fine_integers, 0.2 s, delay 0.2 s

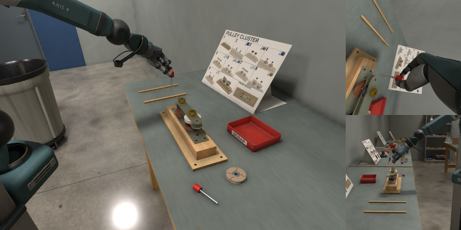R 455 -410 214, -4 -65 -76, 100 -5 -1, 4, tips 15 33 124, 16 60 125, 7 45 63. Base. Camera -323 -593 505, 84 20 -51, 19 -98 -7
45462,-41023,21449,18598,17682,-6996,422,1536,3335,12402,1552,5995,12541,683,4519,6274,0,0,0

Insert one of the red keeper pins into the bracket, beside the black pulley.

44532,-43057,20338,18144,17275,-7488,0,1637,4713,11937,1752,4590,12041,678,4448,6290,0,0,-1
